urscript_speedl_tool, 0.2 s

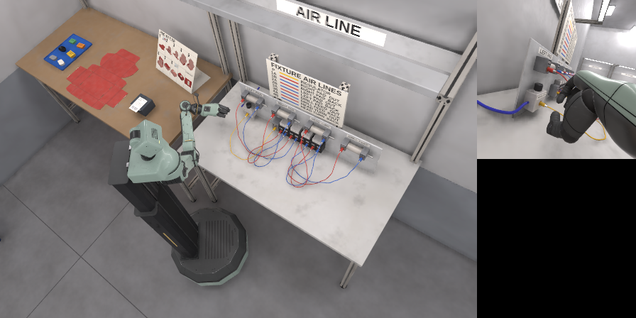R -352 1816 1409, 63 75 17, 75 -54 -39, 12, tips 22 35 128, 23 78 130, 8 53 89, -13 49 80. Base. Camera 1925, -13 86 50, 99 15 0

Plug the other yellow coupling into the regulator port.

speedl(in_tool([-0.002, 0.000, -0.006, 0.02, -0.01, 0.00]), a=5)
rq_move(229)
set_thumb([0.000, 0.000, 0.000])
set_index([0.000, 0.006, 0.000])
set_middle([0.000, 0.000, 0.000])
set_ring([0.000, 0.000, 0.000])
set_base([0.000, 0.000, 0.00])
